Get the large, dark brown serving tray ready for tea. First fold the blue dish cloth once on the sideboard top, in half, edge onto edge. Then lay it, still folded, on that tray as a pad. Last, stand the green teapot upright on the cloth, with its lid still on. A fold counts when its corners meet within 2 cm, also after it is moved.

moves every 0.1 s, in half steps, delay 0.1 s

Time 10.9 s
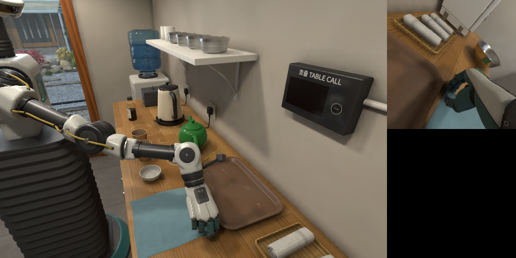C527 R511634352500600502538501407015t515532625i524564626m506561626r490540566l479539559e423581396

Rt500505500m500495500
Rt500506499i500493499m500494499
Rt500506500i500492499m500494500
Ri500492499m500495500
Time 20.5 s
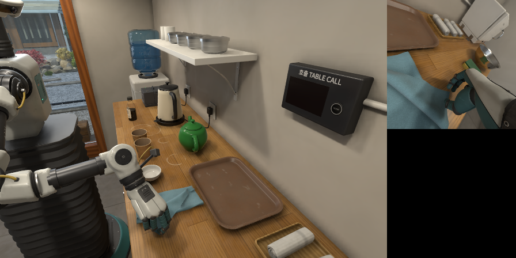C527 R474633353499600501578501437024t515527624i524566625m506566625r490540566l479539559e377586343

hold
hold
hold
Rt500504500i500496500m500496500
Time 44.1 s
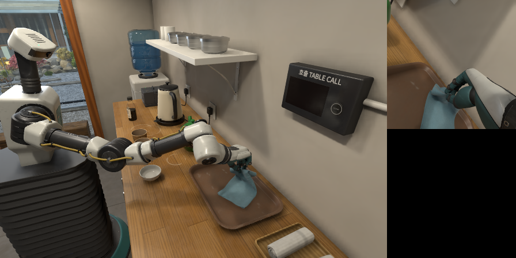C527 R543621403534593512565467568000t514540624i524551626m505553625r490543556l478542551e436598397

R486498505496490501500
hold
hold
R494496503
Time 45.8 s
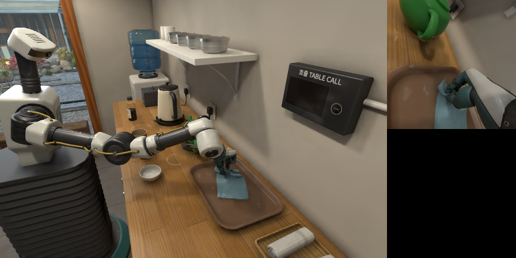C527 R532632414520598499542492590000t514540624i524551626m505553625r490543556l478542551e437597405

hold
hold
R490502504t503517493
R487502507t502509496i499499498m501498498r500499502l500499501
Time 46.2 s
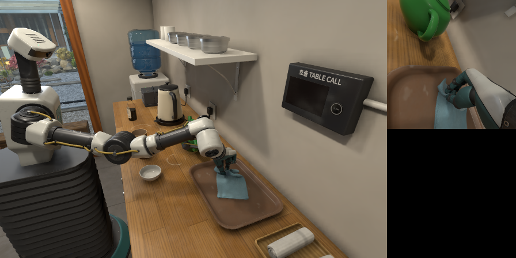C527 R532632414520598499542493590000t514540624i524551626m505553625r490543556l478542551e437597405

R486502508t501494499i500510500m501510500r500499504l501497503
R483502508t501483500i500517500m501518500r501497507l501498507
R483500508t501480501i500520501m500518501r500498508
R483500508i499520500m500511501l500500505
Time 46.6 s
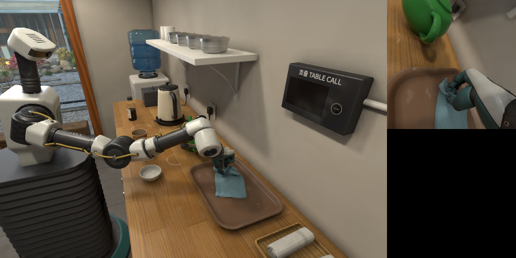C527 R529633416519598499542493590017t515531624i524560625m507565625r490541561l479539556e436603405

R484498509t500494500i499516499r500500502l500500502
R486498508t500499500i499510499r500500501l500500501
Ri500504500r500500501
R494498503i501496501
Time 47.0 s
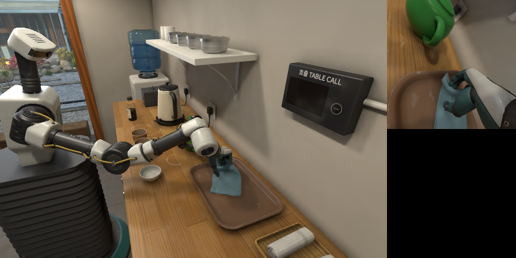C527 R527633417519598499542493590039t514521624i523578624m506572625r490540565l478539559e434607404

R496498501t501505500i501500501m500498500
Rt502510499i500498501m500495499r500500498l501500499
Rt502516497i500496500m500493498r500500497l501500497
Rm500494498
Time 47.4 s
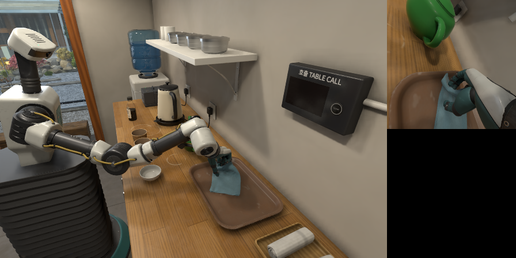C527 R527633417519598499542493590031t515527624i523577625m506569625r490540565l479539559e434607404

Rt500506499r500500497
Rt500499501m500499501r500500497l500500498
Rt499496502l500500498
Rt500496501r500501498
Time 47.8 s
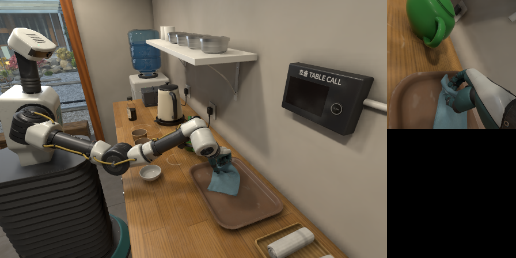C527 R527633417519598499542493590019t516535623i523573625m506565624r490540561l479540556e434607404

Rl500501499
Rr500501500l500501500
R496490501t500498501r500500501l500500501
R496470501500502500500r500500502l501499502
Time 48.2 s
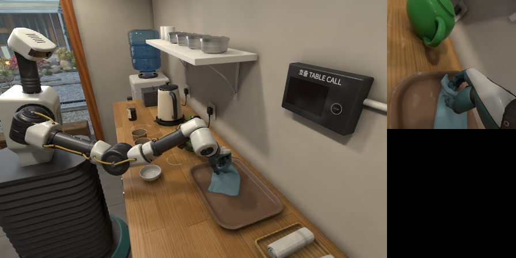C527 R527633417519598499542493590022t515532623i523573625m506565625r490541561l478540555e434607404

R494448500503506500500r500500503l501499502
R492436497508518500500t500491500m500507500r500500505l500499504
R487442495513524502500
R490464498510518502500r500500502l500500502
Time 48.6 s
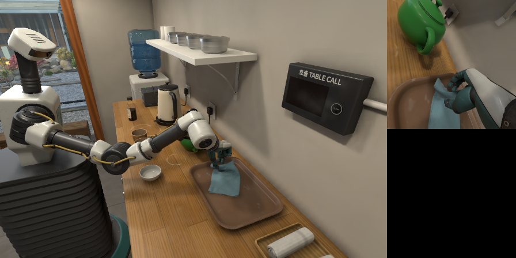C527 R526623417519598502551489585031t515525624i523572625m506570625r490540565l478539559e434607402

R494482500r500500501l500500501
hold
hold
hold
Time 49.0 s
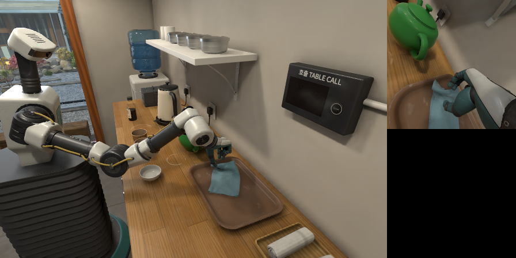C527 R526621417518598503554488583035t515522624i523572625m506572625r490540566l478539560e434607401

R496496501
R497498497500506500500t500504500i500496500m500496500
R502500479500522503500
R507502461498540507500i500496500m500496500
R509502451498550510500t500503500i500496500m500496500
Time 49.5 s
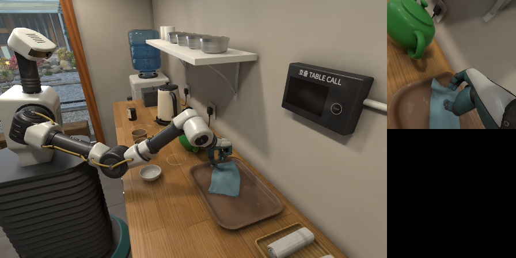C527 R527622412516599500565489575028t515526624i523569625m506568625r490540566l478539560e433609400

R511504449498552510500t500503500i500496500m500496500
R509508448500552508500i500496500m500496500
R511512447500554508500t500503500i500496500m500496500
R511518447501554507500t500503500i500496500m500496500
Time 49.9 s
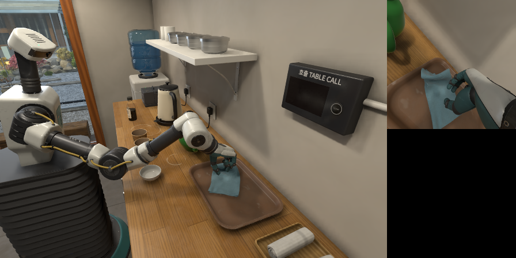C527 R529624401508600496588494547021t515528624i523564625m506564625r490540566l478539560e433610400

R509524448501550507500t500503500i500496500m500496500
R507530455501542504500t499503500i500496500m500496500
R506532468500532503500t499503500i500496500m500496500
R501530483t500503500i500496500m500496500
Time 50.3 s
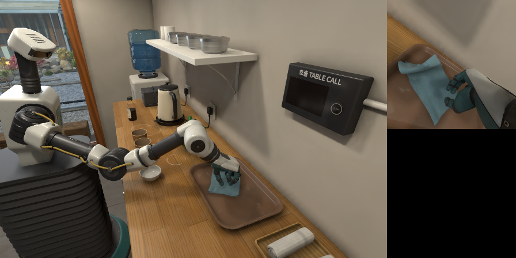C527 R531630392503600495598498518012t515532624i523559625m506559625r490540566l478539560e433611400

R497524494500506500500t500504500i500496500m500496500
R497512500t500504500i500496500m500496500
R496502501500500500500t500504500i500495500m500496500
Rt500498500i500495500m500495500
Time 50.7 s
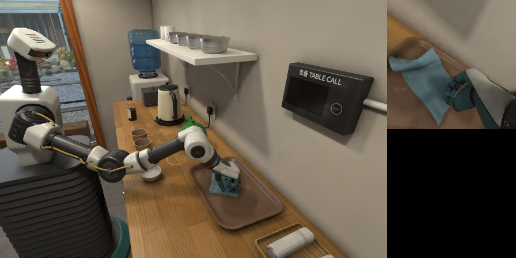C527 R531633391503600495599498515003t515536624i524555625m506554625r490540566l478539560e432612400

Ri500495500m500495500
Ri500495499m500495500
Rt500500501i500497499m500499500
Rt501508498i499497498m499498498r500500499l501500499
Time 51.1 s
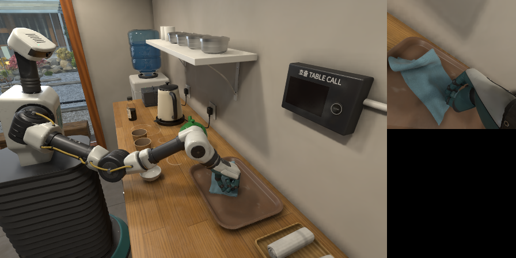C527 R531633391503600496599498515000t515535624i524549625m506549625r490540566l478539560e432612400

Rt501514496i498496498m499495497r500500497l501500497
Rt502517494i498494498m499493496
Rr500500497
Rr500500497l501501497
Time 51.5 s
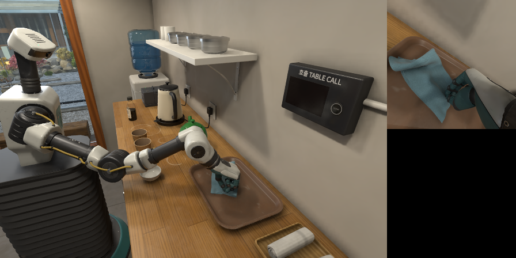C527 R531633391503600495599498515000t515541623i523547625m506546623r490540563l479539557e432612400

hold
Ri498494497r500500497
R499500501m500496498r500500497l500500498
R503500492499496496500l500500498
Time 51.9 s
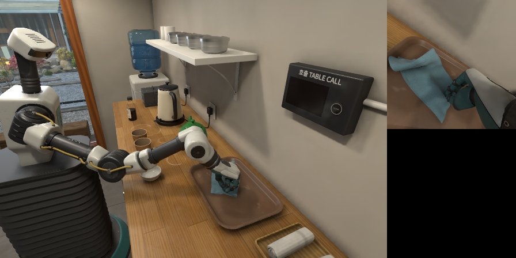C527 R531633391503600496599498515000t515541623i523547624m506545623r491540560l479540554e432612400

R509500481499492490500r499501497l500500498
R514500471499488487500l500501498
R514500468498488489500
R514500471498488489500r500501499l500501499
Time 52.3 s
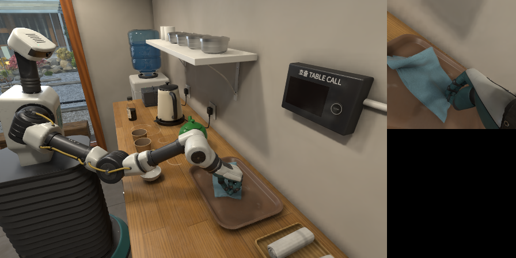C527 R535633386510599495597491522000t515541623i523548624m506545623r490541557l479541552e432611396

R512500472498488489500l500501499
R514500471499488487500r500501499
R514500471499490487500r500501499
R514500471499490487500r500501499
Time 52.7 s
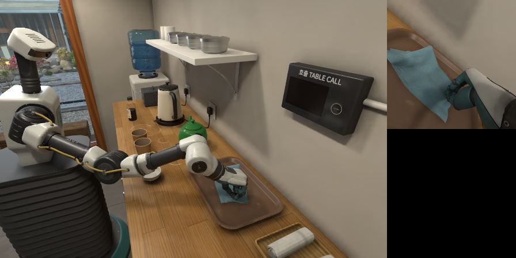C527 R538633381519598495594483529000t516542622i523548625m506546623r490542556l478542551e432608393

R511500474499490490500
R506500483499494493500
hold
hold
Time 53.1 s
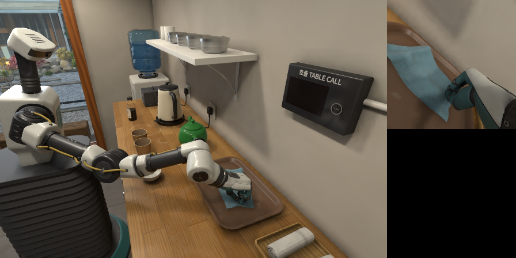C527 R541633377524597496592479533000t516542622i523549625m506546623r490543556l478542551e432605391

hold
hold
R496500496500510500500
R496500490500524500500
R496500487500532500500
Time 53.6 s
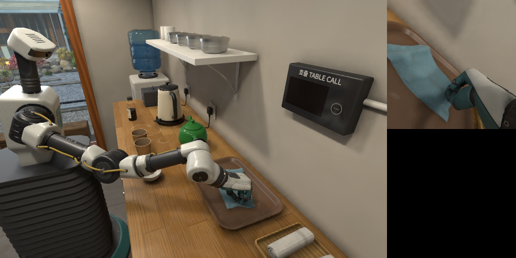C527 R541633376524597495594479528000t516542622i523549625m506546623r490543556l478542551e432607392

R496500487500530500500
R496500493500520500500
hold
hold
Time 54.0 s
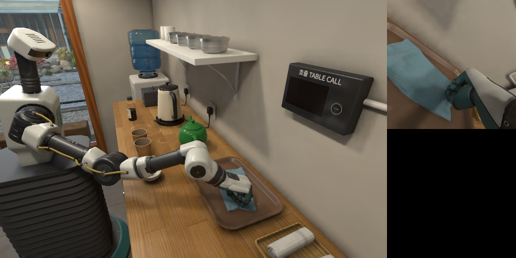C527 R541633374523597491597478512000t516542622i523549625m506546623r490543556l478542551e431610393

R496500501
hold
R496490501
R496472501
R491454511499494501500
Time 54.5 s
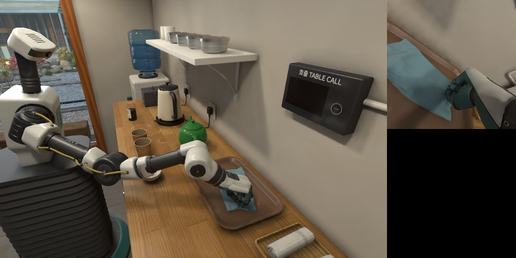C527 R541632374522597491597479512000t516542622i523549625m506546623r490543556l478542551e432609393

R479446530500484503500
R468452548501474504500t501511496i498492497
R464462558500468506500
R464468561500466506500i498493497m499497498
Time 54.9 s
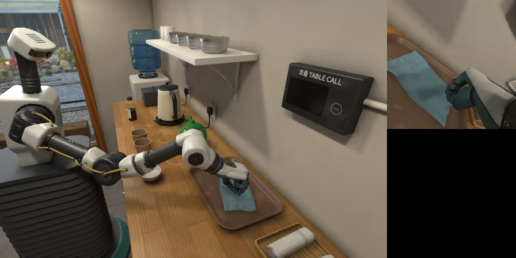C527 R536623382521598494595481526000t516542622i524549625m506546623r490543556l478542551e431609392

R463470564501464507500
R463470564501464507500t501511496
R463468564503464506500t501508498i498494498m500498499r499501499l500501499
R468476551501472504500t499498500i500499499m501503501r499501498
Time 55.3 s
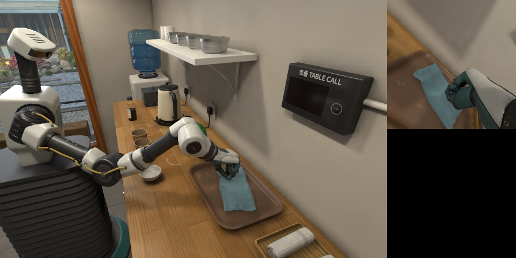C527 R530618394518598499586485548000t516543622i523550625m505546623r490543556l478542550e431610392

R482484528t499497500i500499499r500500501l500500501
Ri500499499r500499503l501499503
R497496500t499499500i500499500r500499504l501498504
Rr500499503
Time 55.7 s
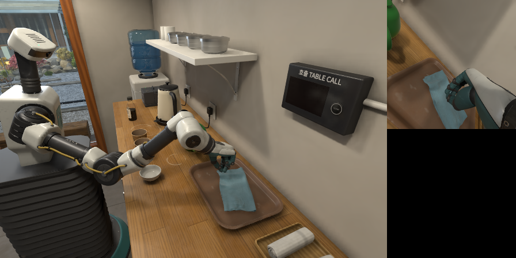C527 R528616398517599500583486554000t516541622i524550625m506548624r490542558l478541552e431609393

R496494501r500499502
R496484501l500500501e501486501
R496466501r500500501e500466503
R496448501501500499500i499498499e498446504
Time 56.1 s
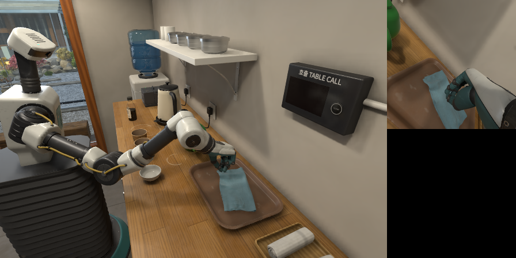C527 R528614398516599500583486554000t516541623i524550625m506548624r490541560l478540554e431607393

R496438501e497434506
R496440501e497432508
R497448500e497436508
R497460503m500501501e495444507
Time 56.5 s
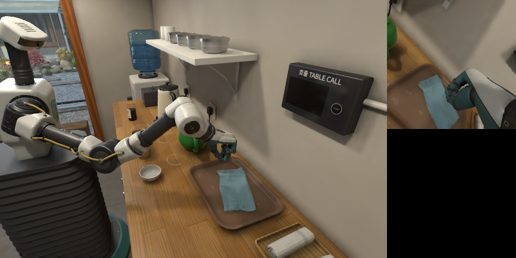C527 R527602398517599501583485553000t516541623i524550625m506548624r490542560l478541554e431594394

R497460503e495444507
R497456503e495440507
R497458500e494440505
R496472501e493450504
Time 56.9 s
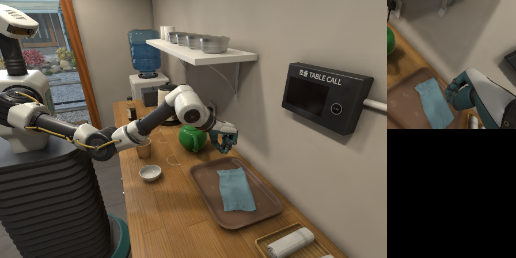C527 R528594398517599501583485554000t516540623i524550625m506548624r490542560l478541554e430583396

R499488501499500501500e497470503
hold
R497502503
hold
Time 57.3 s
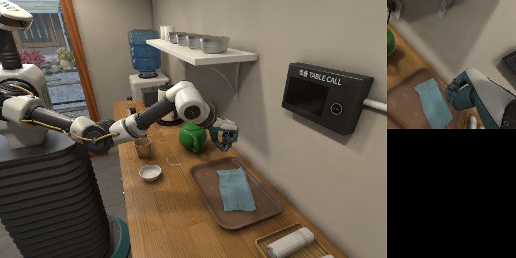C527 R528594398516599501583486554000t516540623i524550625m506548624r490542560l478541554e429580396

hold
hold
Rt499498501i500503501
Rt496482504i504522503m501512503r500500504l501499501
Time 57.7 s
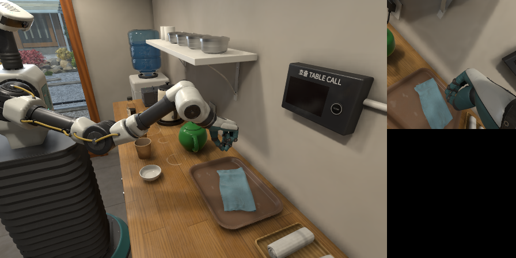C527 R528594398516599500583486554000t516540623i524550625m506548624r490542560l478541554e429580396

Rt499456502i505550500m501545504r499505530l503496513
Rt498439492i499569486m499568492r495539553l499513542
Rt500445485i498558481m497568482r494578544l493555547
Rt500464483i494534482m497540482r497580517l488583520
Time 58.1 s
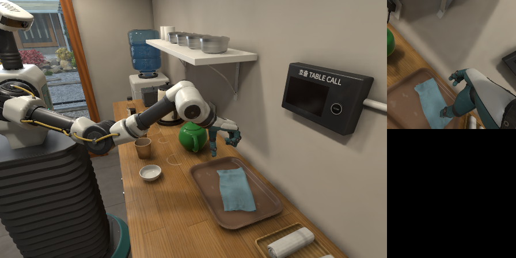C527 R528594398516599500583486554096t513483620i525616618m506611621r485573613l477550596e429580396

Rt500482488i496512491r502551495l490572491
Rt502492493i497505495m500506494r503518493l497538479
Rt502496496m500504497r502510495
Rl501505495
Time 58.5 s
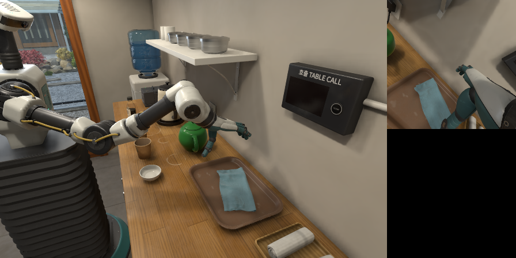C527 R528594398516599501583486554096t515465608i522630607m504629609r487625608l469623586e429580396

R488494522500502497500
R469494561500504497500t500499499
R452496593499508496500
R446494604499508496500
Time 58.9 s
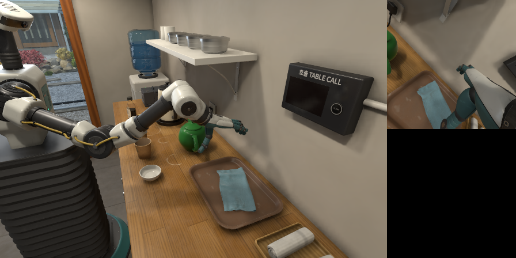C527 R523593407518598500584485551096t515464606i522630607m504631608r488630605l469625584e427589399

R448494605499508496500
R449494601500508497500
R448496603500510497500
R448494603502510496500
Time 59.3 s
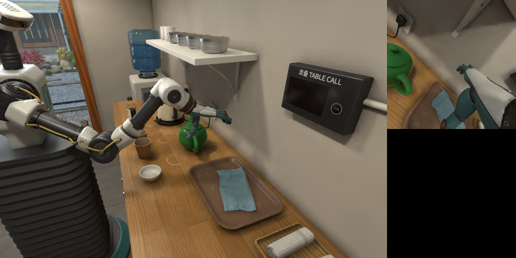C527 R513593428521598498587482546096t515464606i522630607m504631608r488630605l469625584e422600412

R449494604499508496500
R451494603499508496500
R449494604500508497500
R449494601500508497500
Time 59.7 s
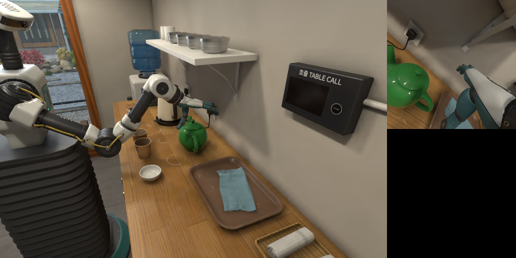C527 R504593448524597497589479540096t515464606i522630607m504631608r488630605l469625584e415605432

R449494601499508496500
R449496604499508496500
R459496582499508496500
R476496544
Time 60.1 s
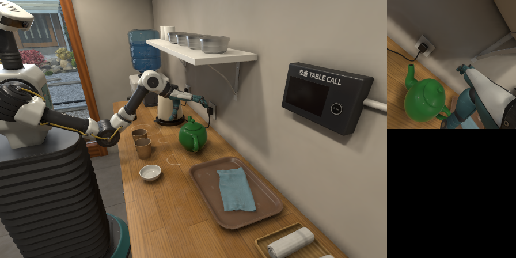C527 R495592468526596495591477535096t515464606i522630607m504631608r488630605l469625584e405605452

hold
hold
hold
hold
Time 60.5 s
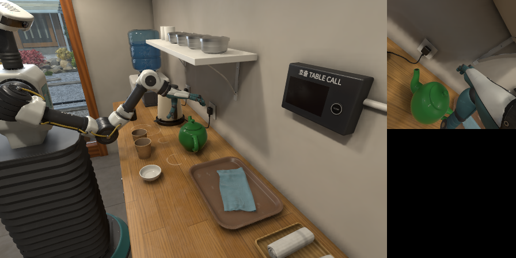C527 R494592469526596495591477535096t515464606i522630607m504631608r488630605l469625584e404605453

R497502503
R497518503e504520499
R499536501e506538500
R499546501e508550503
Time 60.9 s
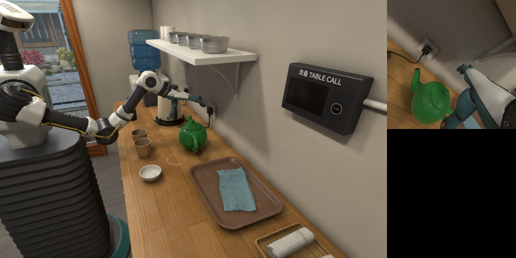C527 R494597469526596495591477535096t515464606i522630607m504631608r488630605l469625584e404609454

R499530501500500500500e510542505
R496512501e508524503
hold
hold
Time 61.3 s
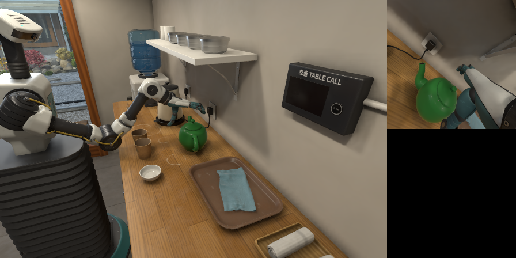C527 R494601469526596495591477535096t515464606i522630607m504631608r488630605l469625584e405615455

R496496501
hold
hold
R504502504500518503500
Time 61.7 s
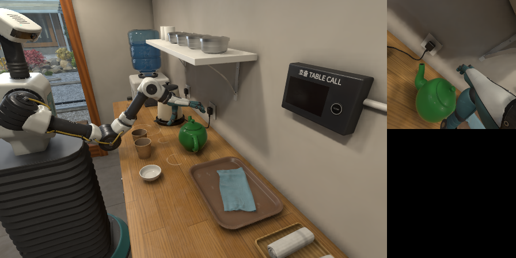C527 R494601469526596495591477535096t515464606i522630607m504631608r488630605l469625584e405614454

R508504509501538507500
R509506513500548508500
R511506515500550508500
R511508512500548508500
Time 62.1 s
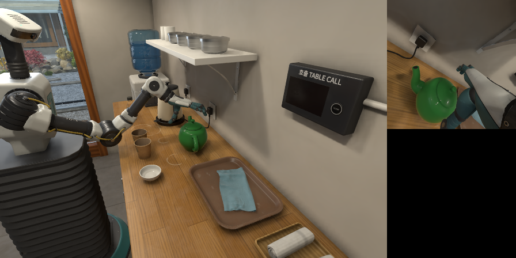C527 R496603471518598489598482507096t515464606i522630607m504631608r488630605l469625584e405610459

R512508510500548508500
R511508509500548508500
R511510509500550508500
R512516508501550510500
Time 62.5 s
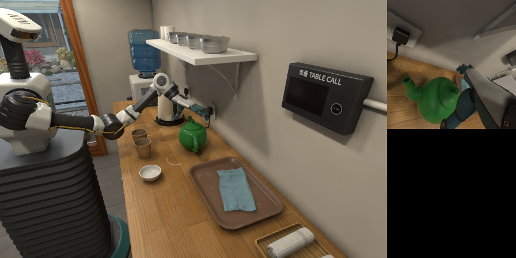C527 R499605472507599485596489473096t515464606i522630607m504631608r488630605l469625584e409602462

R513526505501546510500
R510536502502534509500
R506544497505522509500
R503544497505510509500
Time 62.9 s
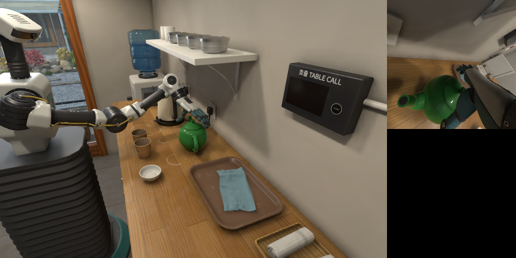C527 R501612473497599486587496450096t515464606i522630607m504631608r488630605l469625584e413595461

R500536500504504507500
R497520503
R496506501501500501500
hold
